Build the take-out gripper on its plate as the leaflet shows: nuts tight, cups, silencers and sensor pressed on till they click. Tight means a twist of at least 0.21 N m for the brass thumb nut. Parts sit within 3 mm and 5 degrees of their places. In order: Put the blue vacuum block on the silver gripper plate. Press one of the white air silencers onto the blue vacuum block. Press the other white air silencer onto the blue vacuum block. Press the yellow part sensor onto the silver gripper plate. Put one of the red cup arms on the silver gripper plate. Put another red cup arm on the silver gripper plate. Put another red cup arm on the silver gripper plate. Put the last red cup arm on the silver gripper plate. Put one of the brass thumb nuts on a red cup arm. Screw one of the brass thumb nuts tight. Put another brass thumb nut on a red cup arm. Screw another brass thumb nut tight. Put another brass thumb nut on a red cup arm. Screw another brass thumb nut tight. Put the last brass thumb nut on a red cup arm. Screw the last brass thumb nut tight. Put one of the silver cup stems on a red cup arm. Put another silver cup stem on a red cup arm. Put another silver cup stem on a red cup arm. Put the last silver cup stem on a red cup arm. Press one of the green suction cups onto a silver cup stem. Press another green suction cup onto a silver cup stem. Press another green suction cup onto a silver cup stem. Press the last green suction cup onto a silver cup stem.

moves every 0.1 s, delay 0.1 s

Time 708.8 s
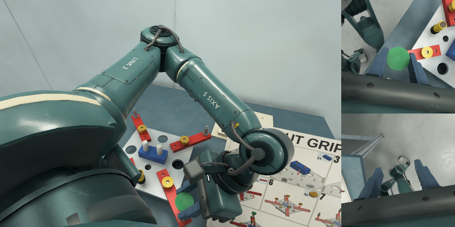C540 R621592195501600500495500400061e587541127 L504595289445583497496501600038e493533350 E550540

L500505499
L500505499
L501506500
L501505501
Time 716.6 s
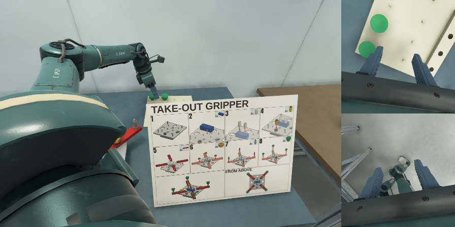C540 R621591195501600500495500400061e587541127 L482611422530594513540500408057e436541348 E550540

L489510532504461496500
L490509527504467497500
L493506519503476498500
L495503512502484499500
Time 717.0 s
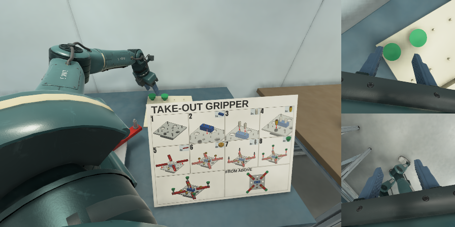C540 R621591195501600500495500400061e587541127 L477614434524592532580500440057e439542349 E550540

L498501506502492499500
hold
hold
L500500500
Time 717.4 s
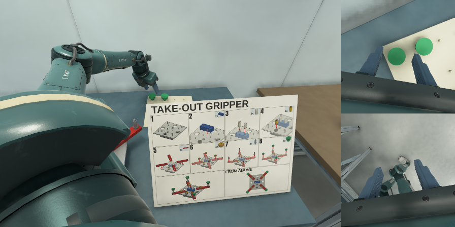C540 R621591195501600500495500400061e587541127 L477615436522591535584501445057e439542349 E550540

L500501500
L500506500
L500511499
L500517499
L501519499
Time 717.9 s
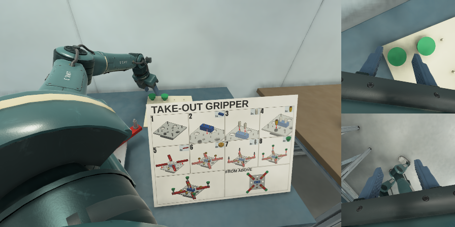C540 R621591195501600500495500400061e587541127 L477619436522591535584500445057e440544350 E550540

L500517499
L500512500
L500506500
hold
